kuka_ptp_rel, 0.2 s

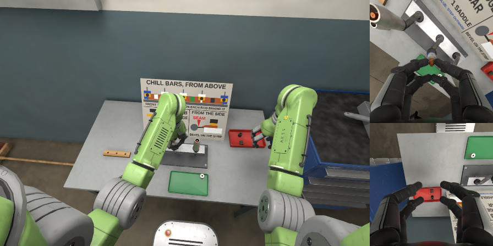R joints 13 -25 88 50 120 148 16, 464 -283 1042, 0 0 -100, -1 100 0, 35, tips 18 -26 146, 18 26 146, -18 26 146, -18 -25 146. L joints -17 -24 83 45 132 131 -79, 463 80 981, 0 0 -100, 66 -75 0, 9, tips 19 12 145, 18 -12 145, -18 -6 143, -18 6 143. Torso joints 819. Base. Head 5 55. Camera 105 5 1654, 57 5 -82, 9 -100 0

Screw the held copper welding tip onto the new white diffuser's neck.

R: PTP_REL {A1 0.00, A2 0.02, A3 0.83, A4 -0.50, A5 -0.66, A6 0.81, A7 -0.66}
R: GRIP(35.6)
L: PTP_REL {A1 0.15, A2 -0.47, A3 0.59, A4 0.63, A5 -0.97, A6 1.42, A7 -9.56}
L: GRIP(0.0)
SET_torso({t1 -4.3})
